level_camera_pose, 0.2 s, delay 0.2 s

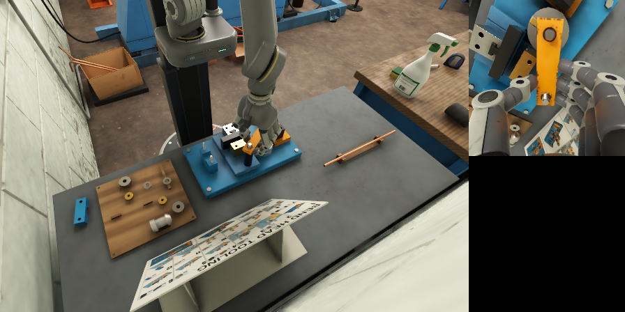R 75 580 488, 2 100 3, 85 0 -52, 26, tips 0 -26 175, 30 24 178, 0 24 178, -30 24 178. Base. Camera 729, 2 81 59, 100 -2 0
R519645372502600503585500448026t500500500i500500500m500500500r500500500 B500500500

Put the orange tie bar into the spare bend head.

R519645372502600503585500448030t500497500i500502500m500502500r500501500
